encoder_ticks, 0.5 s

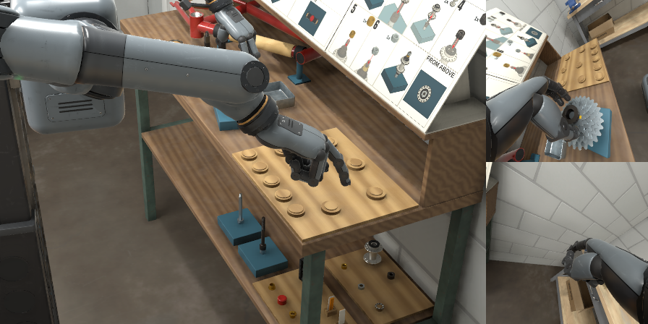R joints 64 147 -75 140 -95 37 -135, 378 -388 363, 9 -3 -100, 94 -34 9, 0, tips 35 77 95, 30 110 121, 6 40 65, -13 38 60. L joints 49 103 -95 96 -16 35 77, 447 427 165, -1 0 -100, -62 78 1, 55, tips 17 -11 123, 27 -83 125, 6 -83 125, -13 -40 67. Torso joints 792. Base. Camera 53 -1368 1094, 19 81 -56, 97 -22 0
2780,3721,1198,3645,963,2464,513,0,35,77,95,30,110,121,6,40,65,-13,38,60,2600,3217,963,3140,1868,2441,2922,55,17,-11,123,27,-83,125,6,-83,125,-13,-40,67,792,0,0,2048

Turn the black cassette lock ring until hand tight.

2780,3721,1199,3645,962,2464,513,0,35,77,94,29,110,120,6,40,65,-13,38,60,2587,3293,934,3326,1916,2071,3195,56,17,-11,123,27,-83,125,6,-83,125,-13,-40,66,792,0,0,2048
